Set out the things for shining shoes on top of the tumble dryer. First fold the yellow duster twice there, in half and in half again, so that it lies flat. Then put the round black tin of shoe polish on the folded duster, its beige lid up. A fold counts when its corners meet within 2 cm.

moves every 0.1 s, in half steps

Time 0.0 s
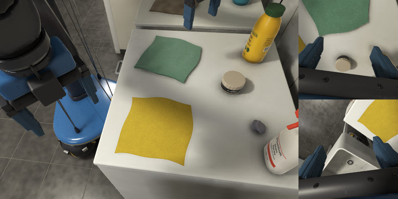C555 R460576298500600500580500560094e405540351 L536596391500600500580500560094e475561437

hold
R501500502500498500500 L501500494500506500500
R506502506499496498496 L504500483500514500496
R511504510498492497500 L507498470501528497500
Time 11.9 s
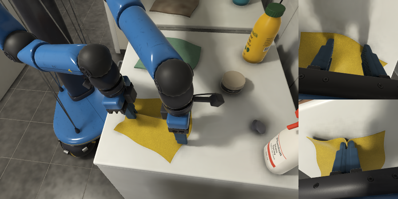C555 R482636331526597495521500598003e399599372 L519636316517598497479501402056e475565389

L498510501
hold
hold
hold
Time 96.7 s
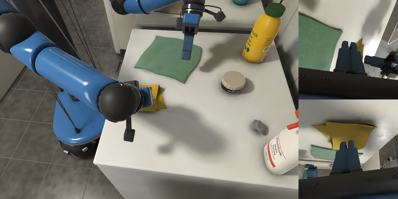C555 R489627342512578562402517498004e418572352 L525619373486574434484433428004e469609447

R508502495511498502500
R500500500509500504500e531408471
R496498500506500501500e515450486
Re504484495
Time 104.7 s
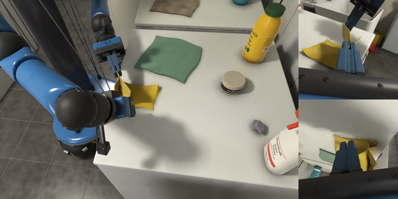C555 R482626330532581549406534504004e404587354 L470620360532514406405505468002e434609493

hold
hold
hold
hold
L509496499502498511500
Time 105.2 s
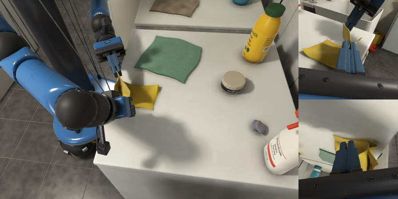C555 R482626330532581549406534504004e404587354 L470620360532514406405505468002e434609493

L515494498503494524500
L517494496504494533500
L519494497504494536500
L519492497504494536500
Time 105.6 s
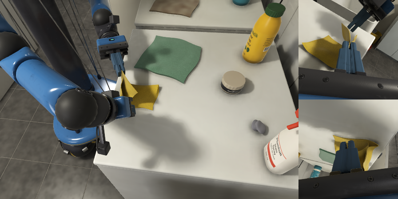C555 R482626330532581549406534504004e404587354 L474619359532523408408485464002e433610490

L519494497504494536500
L521496499504494536500
L522498498505494537500
L524498497507496536500
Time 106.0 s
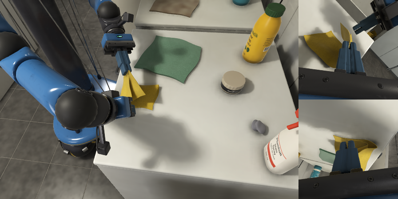C555 R482626330532581549406534504004e404587354 L478618359527534410417461460002e432612484

L525500498508498535500
L525504498510498534500
L527506497511500536500
L528508496513502535500
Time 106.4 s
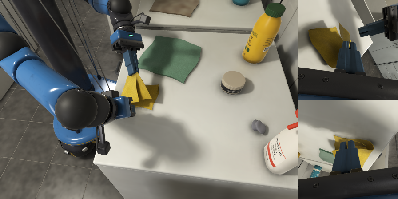C555 R482626330532581549406534504004e404587354 L484618358517546413431443456002e434613475

L528510496514502534500
L526512495513502532500
L523512495510504527500
L512506497505502516500
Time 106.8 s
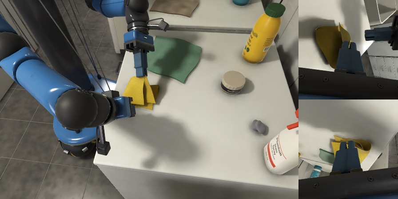C555 R482626330532581549406534504004e404587354 L489621357505555417443433452002e440615464

hold
hold
hold
L500500500
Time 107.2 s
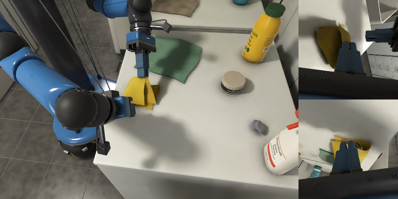C555 R482626330532581549406534504004e404587354 L490621357502557418446431451002e441615463

L498498501497500495500
L494494502491496487500
L488490503486494478500
L484488505483494473500
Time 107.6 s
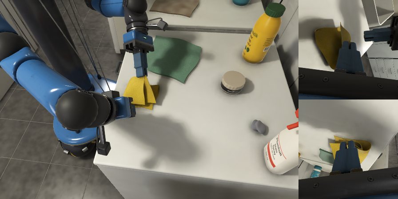C555 R482626330532581549406534504004e404587354 L489620357509552415441434454002e437614467

L483488506483492473500
L484488505484492472500
L483490504484494472500
L482492505483496470500
